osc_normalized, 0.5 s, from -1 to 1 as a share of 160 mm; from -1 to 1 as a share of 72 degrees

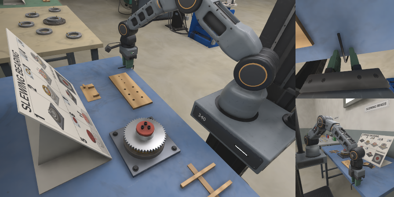R 239 -528 14, 0 0 -100, -4 -100 0, 26. Base. Camera 652 214 482, -47 -61 -63, -83 55 8

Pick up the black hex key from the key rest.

[-0.192, 0.013, -0.005, 0.000, 0.000, 0.000, 0.29, 0.000, 0.000, 0.000]
